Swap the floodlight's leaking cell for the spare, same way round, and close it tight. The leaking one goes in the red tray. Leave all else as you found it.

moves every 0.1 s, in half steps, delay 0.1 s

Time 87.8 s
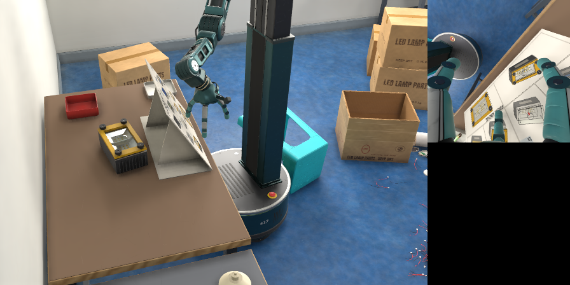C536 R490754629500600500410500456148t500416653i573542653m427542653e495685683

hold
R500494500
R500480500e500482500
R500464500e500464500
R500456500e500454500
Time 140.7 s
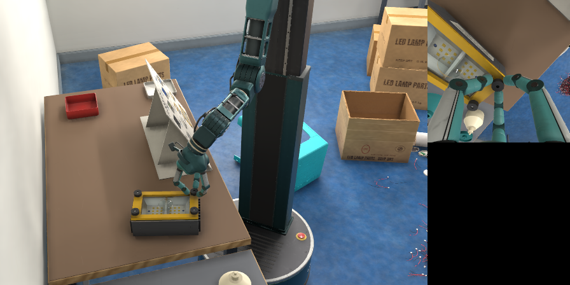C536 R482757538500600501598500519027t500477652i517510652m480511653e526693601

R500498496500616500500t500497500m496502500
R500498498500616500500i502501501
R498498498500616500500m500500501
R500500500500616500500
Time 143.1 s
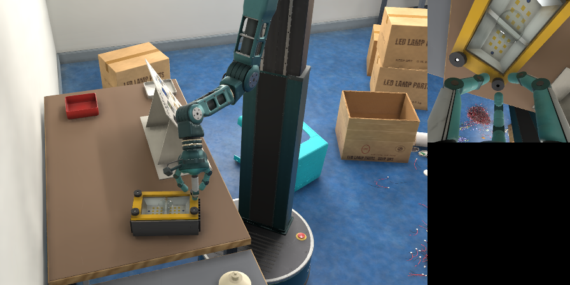C536 R482757537500600500488500599040t500472652i524514653m475514653e521694606

hold
Rt500503501i496498500m504498500
R500500500t500504501i495497500m505497500
Rt500505500m505497500
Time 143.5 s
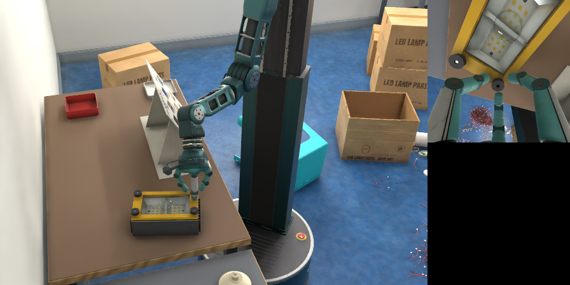C536 R482758537499600500490500599038t500472652i524514653m476514653e521694606

Rt500506500i495497500m505497500
Rt500506500i495497500m505497500
Rt500505500i495497500m505497500
Rt500501500i495497500m505497500
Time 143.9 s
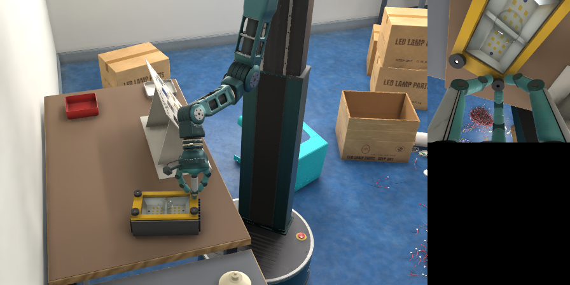C536 R482758537499600500489500599024t500479653i518510653m482510653e521694606

Ri495497499m501500499
Rt500508497i492495496m509495495
Rt500516493i484491490m518490490
Rt500516492i483490489m519489489
hold
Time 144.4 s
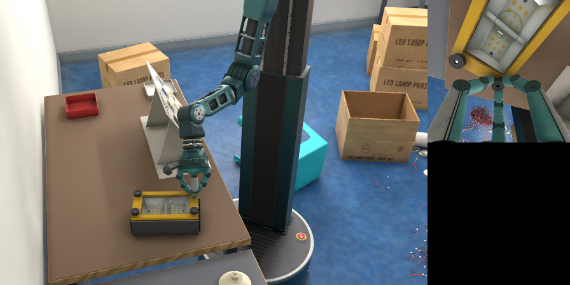C536 R482758537499600500489500599019t500481653i514508653m484509653e521694606

R500500500500494500500
R500498500500476498500t500514493
R500498502502450498500m518489490
R500498502502416500500
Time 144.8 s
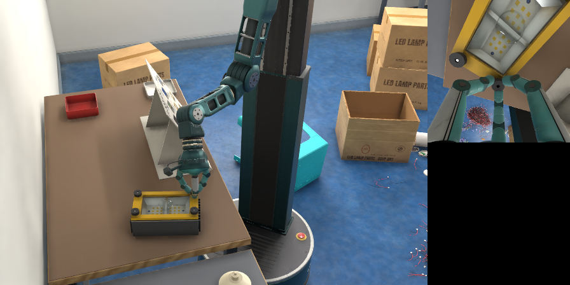C536 R482758537499600500482500598018t500482652i514508652m484509652e520694606

R500498502500394500500t500517492i482489488m520488488
R500498502500384498500t500519491i480488487m522487487
R500498502502382498500t500520490i478487485m524486485
R498498502502382498500
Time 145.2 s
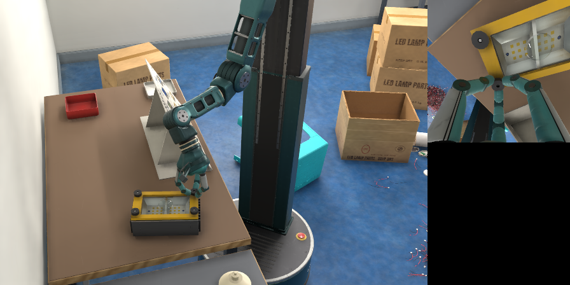C536 R482758537499600500424499565018t500482652i514508652m485509652e512689598

R498498502502384500500m523486485
R498498502502384500500m523486485
R498498502502384500500
R498498504502382500500
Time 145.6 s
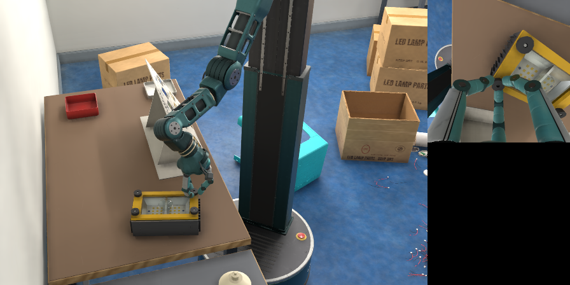C536 R482758537499600499401499486018t500482652i514508652m485509652e504679584

R498498504502382500500
R498498502504384502500
R496498502502384502500i477486484m523486485
R496498502502384502500
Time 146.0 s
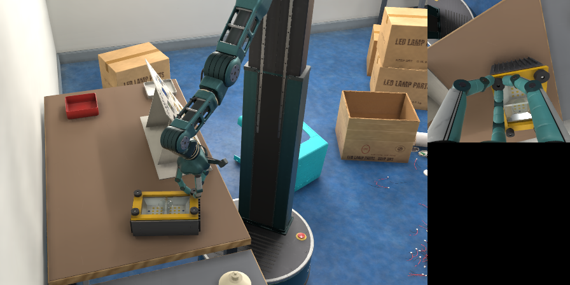C536 R482758537500600499445500417018t500482652i514508652m485509652e504671573

R496498502500382502500
R496498502500384502500
R496498502500384502500
R496498500500384502500
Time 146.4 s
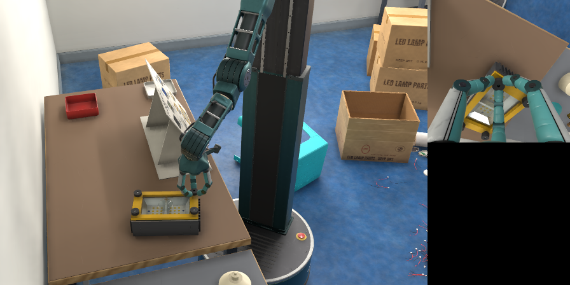C536 R482757537501600500525499403018t500482652i514508652m485509652e513678577

R496498500500382502500
R498498500498382502500
R498498500498384502500
R498500500498384502500
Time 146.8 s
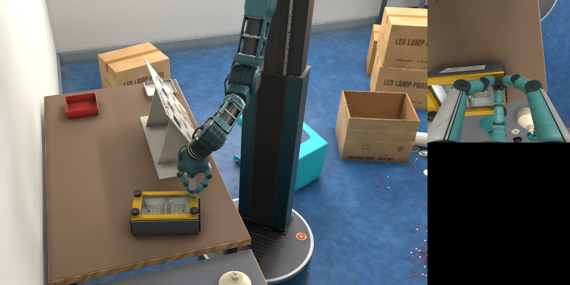C536 R482757537501600501589500454018t500483652i514508652m485509652e522688589

R498500500498384500500
R498498500498384500500
R498500500498392500500
R498500500496408500500
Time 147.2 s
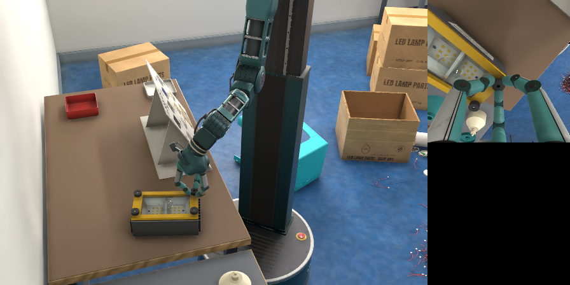C536 R482757537500600502594499535018t500483652i514508652m484509652e526694602

R498500500496430500500
R500498500498462500500
R500494500
R500492500
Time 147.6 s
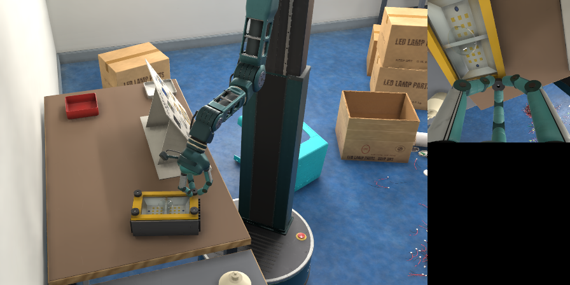C536 R482757537499600501565500576018t500483652i514508652m484509652e526695607

R500490500
hold
R500490500
hold
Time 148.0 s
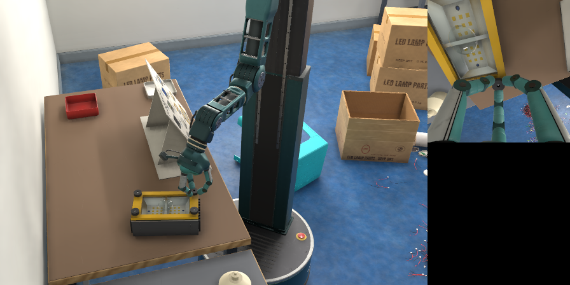C536 R482757537499600501565499576018t500483652i514508652m484509652e526695608

hold
hold
R500496498
R500500498
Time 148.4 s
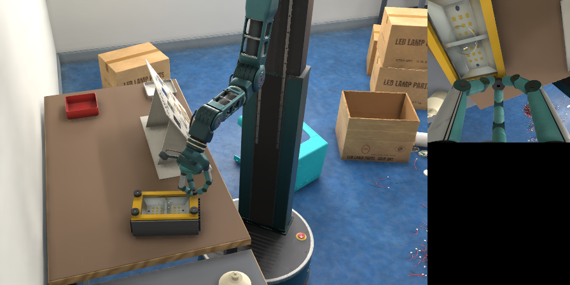C536 R482757537500600501565500576018t500483652i514508652m484509652e526695608

R500500500
R500502500
hold
hold
R500502500500502500500t500514493i482490489m519489489
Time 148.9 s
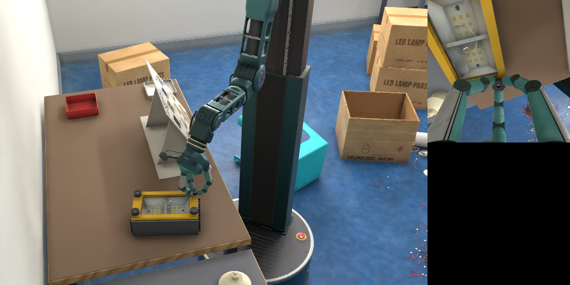C536 R482757537500600500565500576018t500483652i514508652m484509652e526695608

R500502500500506500500t500505498i493496497m507496497
R500500500500522500500t500499500i501500500m499500500
R500500500500542500500t500499500
R502500500500570500500t500498500i501501500m499501500
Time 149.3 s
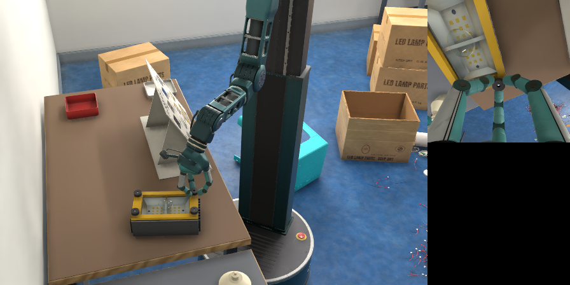C536 R482757537500600500573500569021t500481653i516509653m482510653e526695607

R502498500500594500500t500498499i501501499m499501499
R500496498500612500500t500495499i505503499m496502499
R500498498500618500500t500492500i509505500m493504500
R500500500502620500500i507504500m495503500
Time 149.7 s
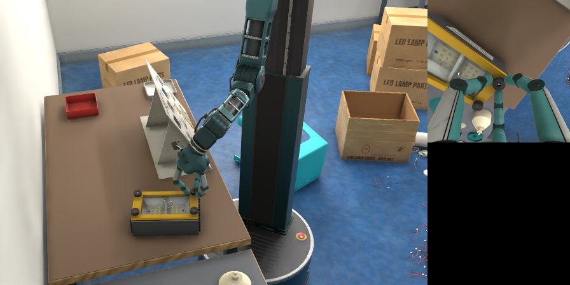C536 R482757537500600499600500507029t500477652i519511652m480512652e526693601

R500500500502620500500
R500500500502620500500
R500500502502620498500
R500500502500622498500
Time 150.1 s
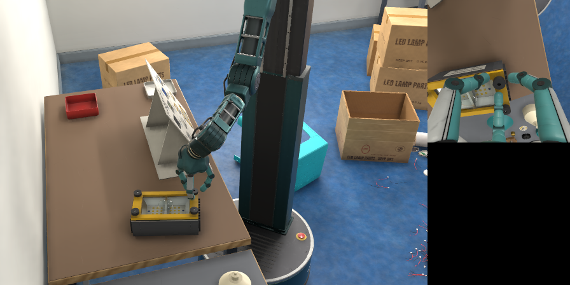C536 R482757537499600500570500429040t500472652i525514652m476514652e520686586

R500500500500620498500
R500502502502604498500
R500504502502584498500
R500504502502552498500
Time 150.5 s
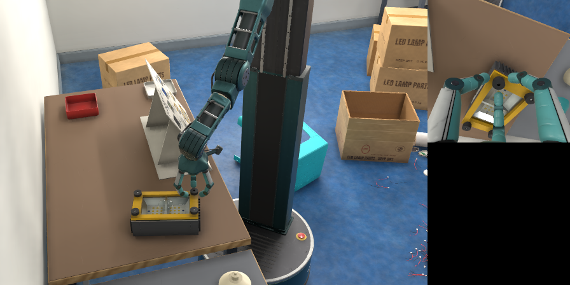C536 R482757537499600500498500400040t500472652i525514652m476514652e511676575

R500500502500522500500
hold
hold
R500500498
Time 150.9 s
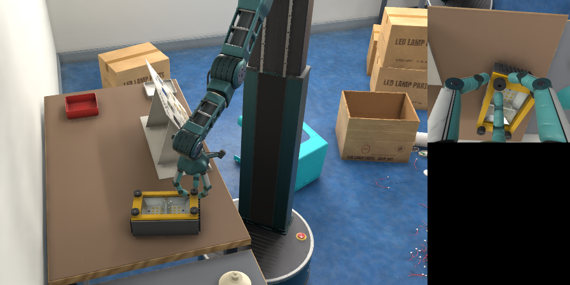C536 R482757538499600500482500402040t500472652i525514652m476514652e508673573

hold
Rt500504500i497498500m504498500
R502500498t500505500
Rt500505500m504498500
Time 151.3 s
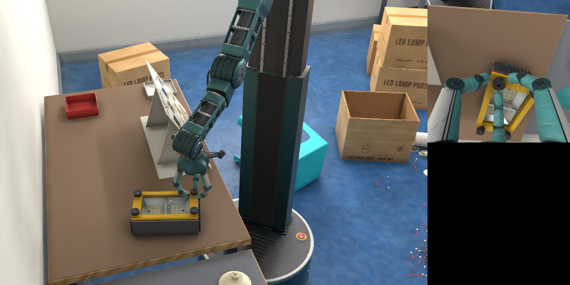C536 R482758537499600500482500402036t500474652i523513652m477513652e508673573

R502500498t500505500i497498500m504498500
R502500500500492500500t500505500i497498500m504498500
R500500500500474498500t500505500i497498500m504498500
R500500500500452498500t500499500i497498501m504498500
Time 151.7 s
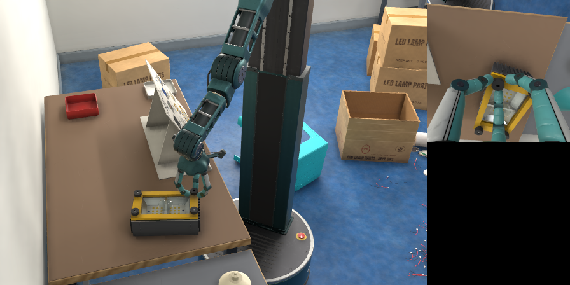C536 R482757537500600500486500401026t500480653i520511652m482510652e508673572

R500498498498426500500t500499500i497498501m501500500
R500498498498406500500i496498500
R502500500500398502500i495497500
R500500500500398502500i495497500
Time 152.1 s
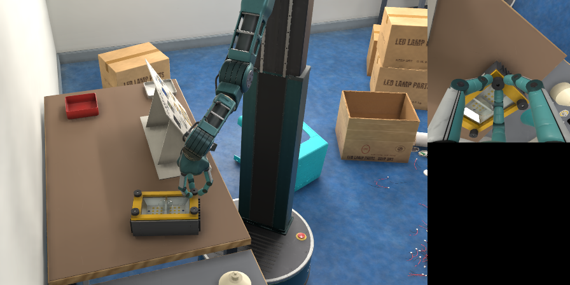C536 R482757537501600500541499409023t500478653i517510653m483510653e514679577

R500500502500398502500t500508497i492495496m508496497
R500500502500398500500t500515493i484490489m517490491
R498500502500398500500t500521489i476486482m523487485
R498500500500398500500m521488486
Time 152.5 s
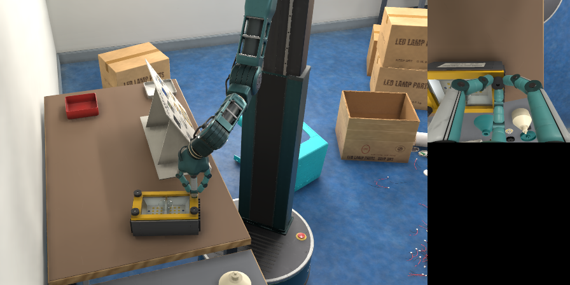C536 R482757537501600500592499461019t500480652i515509653m486508651e522688589

R498500500498398502500i477486484
R498498500498398502500t500519491
R498500500498398500500
R498500500498404500500
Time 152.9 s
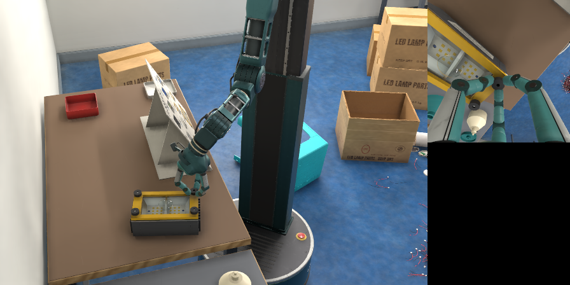C536 R482757537500600501594500533018t500481652i515509652m486508651e526694601

R498502498498418500500
R498500498498442500500
R498498498498470500500
R498496496
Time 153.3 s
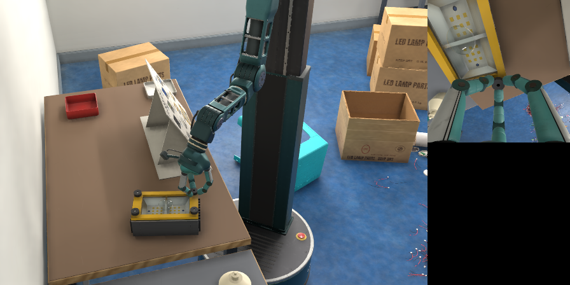C536 R482757537499600500566500575018t500481652i515509652m486508651e526695608

R498494496500500498500
R498492498
hold
hold
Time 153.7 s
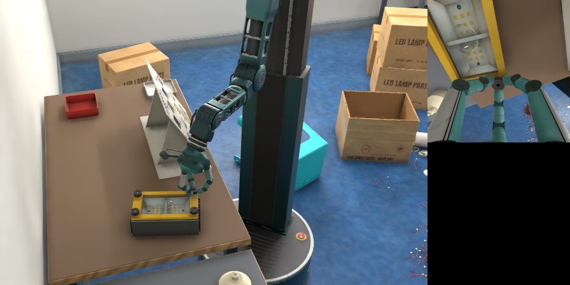C536 R482756537500600500564500577018t500481652i515509652m486508651e526695608

hold
R494474502500504500500
R482452510500512500500
R455456531500532498500
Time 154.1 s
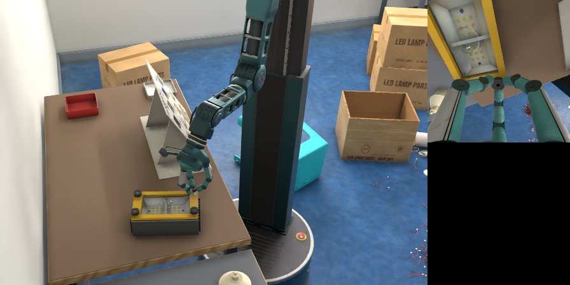C536 R481752537499600499566501575018t500481652i515509652m486508651e526695608

R429482551502550498500t500516492i480487487m518490489
R419526560502556498500t500514493i482489489m516491491
R421568558500554500500t500516492i480488487m518490489
R423592557500554500500t500518491i478486485m520489488
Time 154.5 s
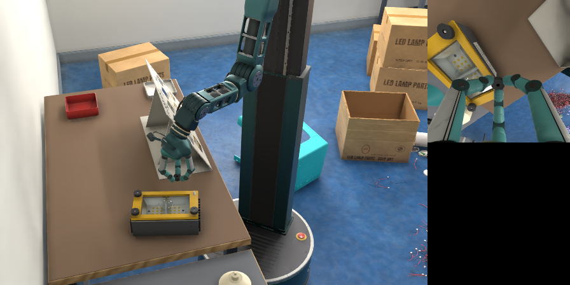C536 R467752548500600500587500549018t500481652i515509652m486508651e523695608

R427592553502552500500t500519491i477486485m521488487
R441586543502540502500i477486485
R459578529500528502500i477486485
R482560516500514502500t500519490i477486484
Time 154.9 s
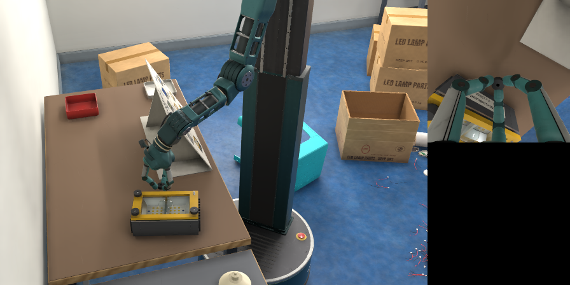C536 R453771558501600500598499519018t500481652i515508652m486508651e516693605

R496540506
R502520500i477485484
Rt500514494i484489490m514492492
Rt500513494i484489490
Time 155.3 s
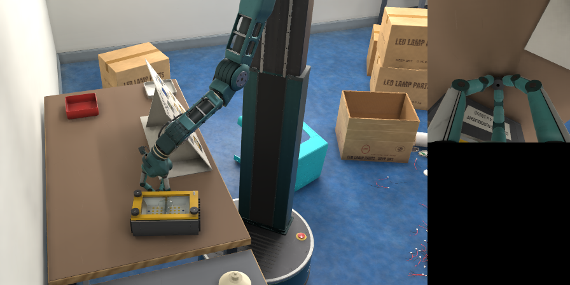C536 R451778559500600500599500515018t500481652i515508652m486508651e512691602

Ri484489490
Rt500510495i488492493m511494494
Rt500504499i496497498m504498498
Rt500499500i501500500m499500500
Rt500499500
